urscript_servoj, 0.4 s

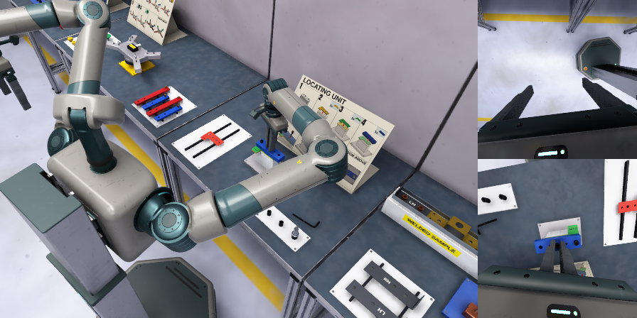R joints 108 35 -101 100 -76 87 -90, 605 -168 127, 0 0 -100, 45 89 0, 12. L joints 128 20 49 122 47 90 25, 78 572 315, 0 0 -100, 0 -100 0, 128. Torso joints 629. Base. Camera -199 -664 1069, 53 43 -73, 63 -78 0
servoj([1.8765, 0.6099, -1.7556, 1.7498, -1.3254, 1.5151, -1.5630]) # right
rq_move(231) # right
servoj([2.2337, 0.3413, 0.8498, 2.1257, 0.8154, 1.5772, 0.4394]) # left
rq_move(0) # left
set_torso([0.629])
set_base([0.000, 0.000, 0.0000])

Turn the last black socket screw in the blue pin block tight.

servoj([1.9336, 0.6021, -1.8435, 1.7508, -1.2878, 1.4555, -0.5236]) # right
rq_move(255) # right
servoj([2.2339, 0.3407, 0.8492, 2.1277, 0.8151, 1.5762, 0.4381]) # left
set_base([0.000, 0.000, -0.0005])
